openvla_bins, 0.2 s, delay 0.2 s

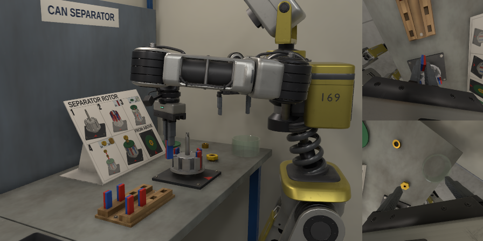R 216 -37 1505, 0 98 19, 97 -5 24, 110. L -36 63 1127, 0 98 18, -56 -15 81, 11. Base. Camera 1248, 0 -98 -19

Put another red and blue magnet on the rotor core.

128 128 128 128 128 128 255 148 126 146 127 151 131 0 128 128 128
